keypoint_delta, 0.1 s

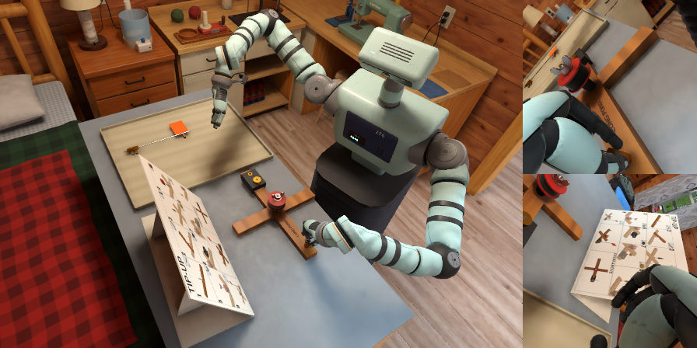R -102 710 863, -34 94 -4, 11 0 -99, 21, tips 14 16 90, 14 63 91, 5 37 62. L 202 865 536, 0 100 0, 56 0 -83, 1, tips 10 -29 104, 14 -47 105, 5 -38 53. Base. Camera 913, 5 74 67, 100 -7 0

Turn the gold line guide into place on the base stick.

R500500500500500504501500496t501499500i501500500m500500500 L500500500504500494496500506t501506500i499493500m500500502 B500500500
